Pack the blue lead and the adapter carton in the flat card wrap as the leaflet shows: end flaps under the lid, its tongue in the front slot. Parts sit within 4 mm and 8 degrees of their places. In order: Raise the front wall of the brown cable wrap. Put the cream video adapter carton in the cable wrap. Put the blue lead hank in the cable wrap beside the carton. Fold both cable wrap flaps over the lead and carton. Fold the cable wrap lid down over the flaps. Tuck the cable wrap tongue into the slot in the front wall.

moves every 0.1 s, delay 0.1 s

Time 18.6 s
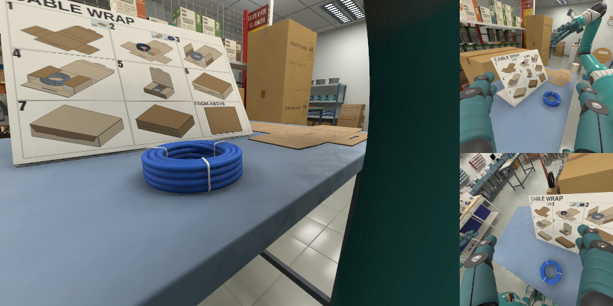C516 R495425323415551511535539585126t500425646i512574647m488574647e578457343 L442443244533511594594501467126t500575645i512426647m488426647e407470124 E444516

hold
R501497500e500500501 L500497499e510481489
R501490499e497493502 L501490499e513469486
R502482498501500501500e497485502 L502482499501500501500e507474495
R502476498e499478500 L501476499501500501500e500482502
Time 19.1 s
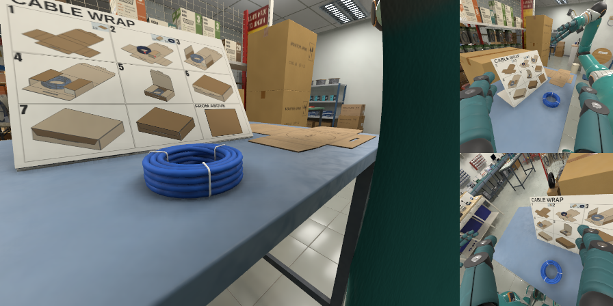C516 R496424322414550511534539585126t500425646i512574647m488574647e578458343 L442442244533511594594501467126t500575645i512426647m488426647e410465121 E444516

R502472499e500474499 L501472499e497484506
R502472499500500501500e502474498 L502472499500500501500e497484506
R502475499e505476496 L502475499e500484504
R501477499e507476495 L501477499e501485503
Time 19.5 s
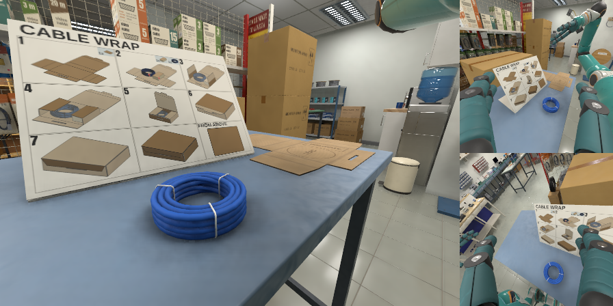C516 R498423321414549512534539586126t500425646i512574647m488574647e579459342 L445441242533511594594504467126t500575645i512426647m488426647e411469122 E444516

R501480499e507478495 L500480500e501488504
R500481499e508479495 L500481500e502490504
R499480500e511477493 L500480500e503492506
R498484501e513477491 L498484501e504496507
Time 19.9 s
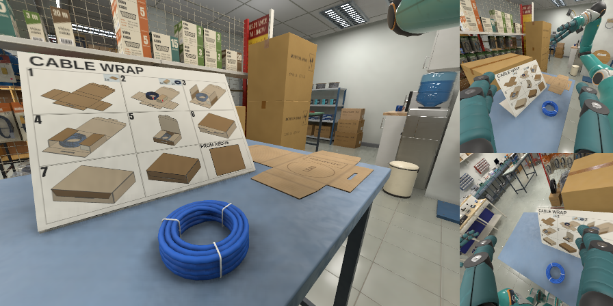C516 R500426320414549512534539586126t500425646i512574647m488574647e583461339 L446444241533511594594504467126t500575645i512426647m488426647e413476123 E444516

R496493503499500498500e513483492 L496493503499500499500e506502508
R494501505499500498500e506491496 L495501504498500498500e503508508
R495503503e500498500 L497504503e500507505
R497504502 Le498504502
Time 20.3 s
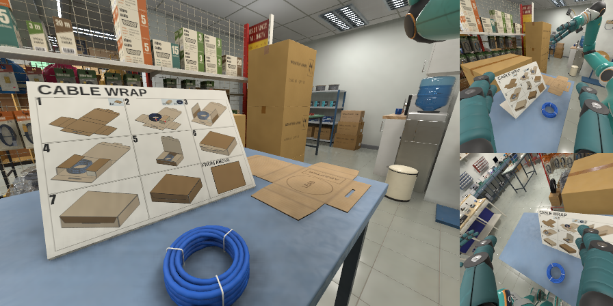C516 R498434321415551511535539585126t500425646i512574647m488574647e589463335 L445452242533511594594501466126t500575645i512426647m488426647e415486126 E444516

hold
hold
R502498499500500500500 E550500
L500499499
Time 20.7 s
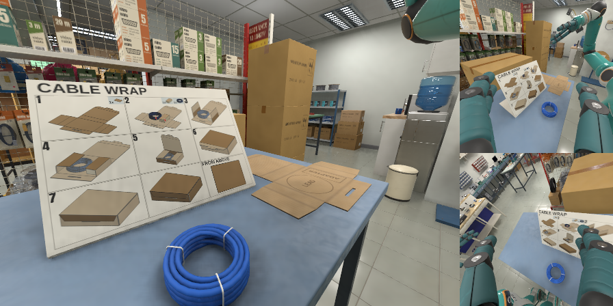C516 R498433321415551512535539585126t500425646i512574647m488574647e589463335 L445451243534511593594501466126t500575645i512426647m488426647e414487128 E445516

R500499500
hold
hold
hold
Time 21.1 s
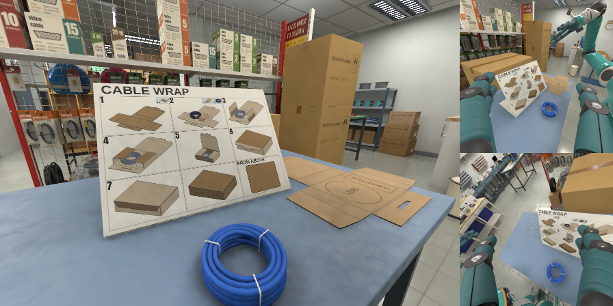C516 R514433320418551526549539578126t500425646i512574647m488574647e605463319 L448451252549511587587501451126t500575645i512426647m488426647e399487143 E454516

hold
B499499500
B498496500
B496493501
B494491501
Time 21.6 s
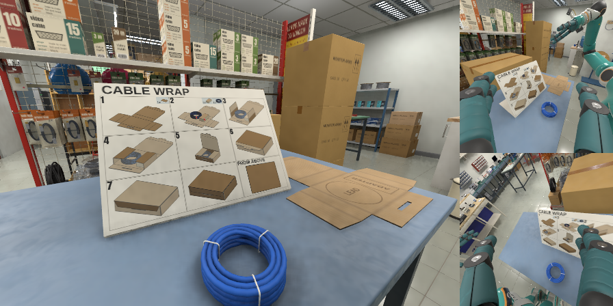C516 R514433320418551526549539578126t500425646i512574647m488574647e606463319 L448451252549511586587501451126t500575645i512426647m488426647e398487143 E454516

B492488501
B491485501
B490483502
B488480502
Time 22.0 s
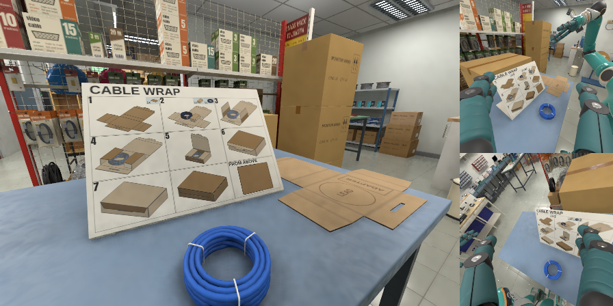C516 R514433320418551526549539578126t500425646i512574647m488574647e605463319 L448451252549511586587501451126t500575645i512426647m488426647e398487143 E454516

B486478503
B485476503
B484474503
B482471503
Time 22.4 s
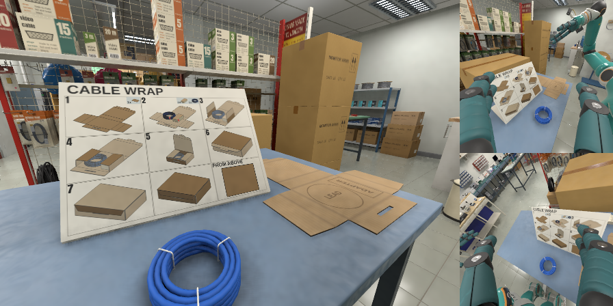C516 R514433320418551526549539578126t500425646i512574647m488574647e604463319 L448451252549511586587501451126t500575645i512426647m488426647e397487143 E454516

B481469503
B480468503
B479466503
B478464504
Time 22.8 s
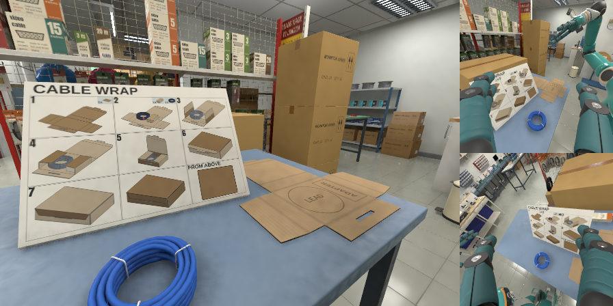C516 R514433320418551526549539578126t500425646i512574647m488574647e604463318 L448451252549511586587501451126t500575645i512426647m488426647e396487143 E454516

B478463504
B477462504
B476462504
B475461504
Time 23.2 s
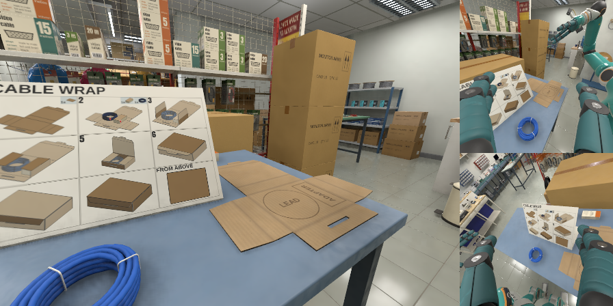C516 R514433320418551526549539578126t500425646i512574647m488574647e603463318 L448451252549511586587501451126t500575645i512426647m488426647e396487143 E454516

B475460504
B476460504
B476460504
B476460504
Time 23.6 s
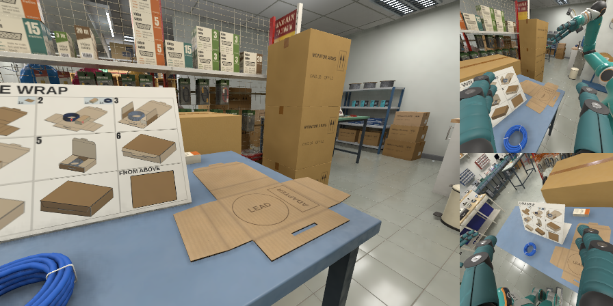C516 R515433320418551526549539578126t500425646i512574647m488574647e603463318 L448451252549511587587502451126t500575645i512426647m488426647e396487143 E454516

B475460504
B476461504
B476461504
B477462504
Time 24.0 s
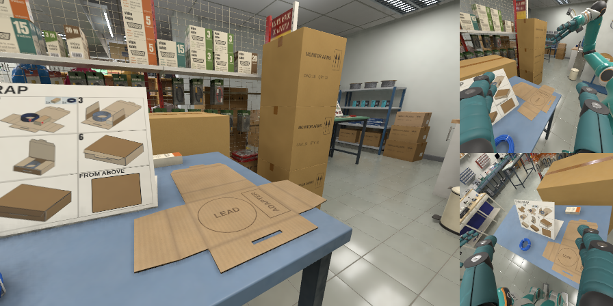C516 R514433320418551526549539578126t500425646i512574647m488574647e603463318 L448451252549511587587502451126t500575645i512426647m488426647e396487143 E454516

B478464504
B478465504
B479466503
B480467503
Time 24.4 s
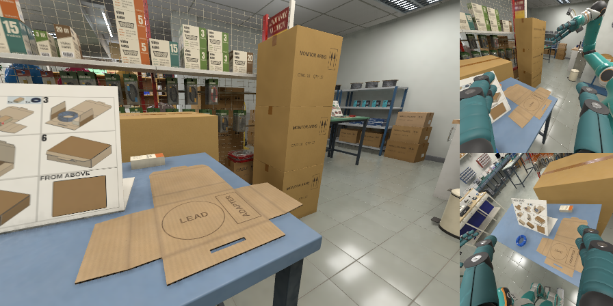C516 R514433320418551526549539578126t500425646i512574647m488574647e604463318 L448451252549511586587501451126t500575645i512426647m488426647e396487143 E454516

B481470503
B482472503
B484474503
B485476503
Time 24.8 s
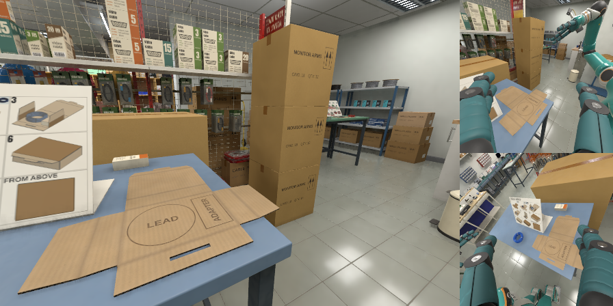C516 R514433320418551526549539578126t500425646i512574647m488574647e604463319 L448451252549511587587501451126t500575645i512426647m488426647e397487143 E454516

B487478502
B488480502
B489483502
B491486501
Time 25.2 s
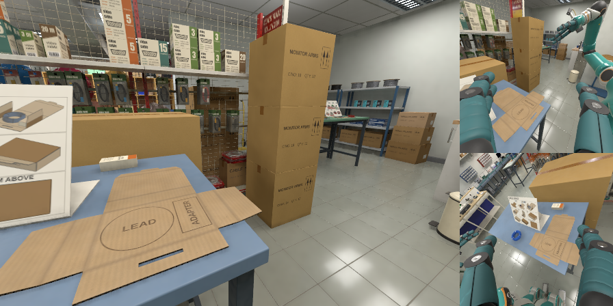C516 R514433320418551526549539578126t500425646i512574647m488574647e605463319 L448451252549511587587501451126t500575645i512426647m488426647e397487143 E454516

B493488501
B494491501
B496494501
B498496500
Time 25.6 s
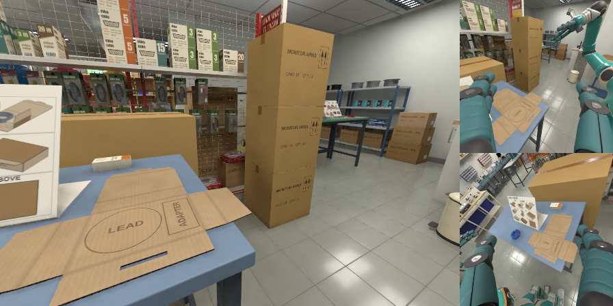C516 R514433320418551526549539578126t500425646i512574647m488574647e605463319 L448451252549511587587501451126t500575645i512426647m488426647e398487143 E454516

hold
hold
hold
hold
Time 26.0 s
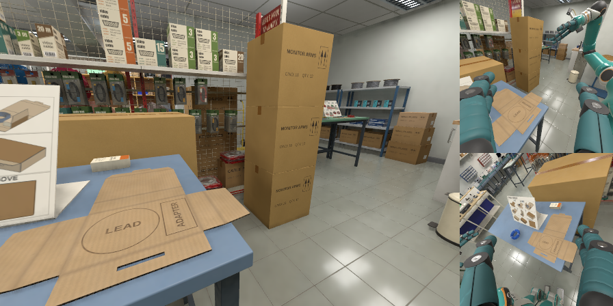C516 R514433320418551526549539578126t500425646i512574647m488574647e606463319 L448451252549511587587501451126t500575645i512426647m488426647e399487143 E454516

hold
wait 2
E501501
E516509
E543523
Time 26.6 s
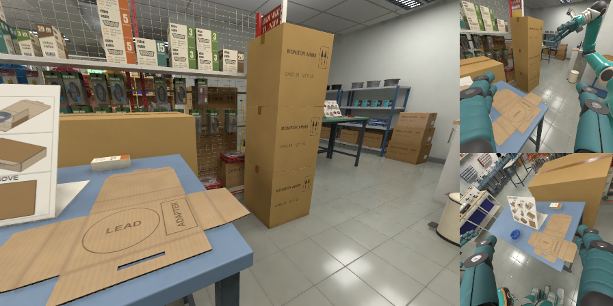C516 R515433320418551526549539578126t500425646i512574647m488574647e606463319 L448451252549511586587501450126t500575645i512426647m488426647e398487144 E454516

E569537
E578542
E564535
hold
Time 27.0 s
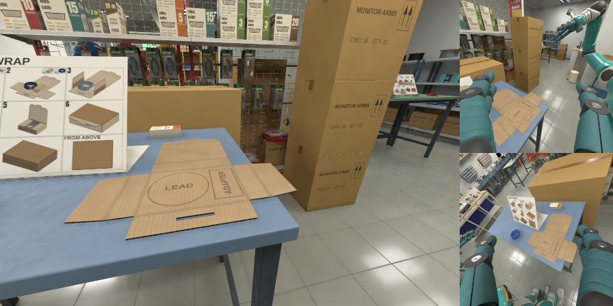C524 R539430313428551547568539562126t500425646i512574647m488574647e627459288 L457448265570511570571501429126t500575645i512426647m488426647e380483174 E470524

hold
hold
hold
hold
hold
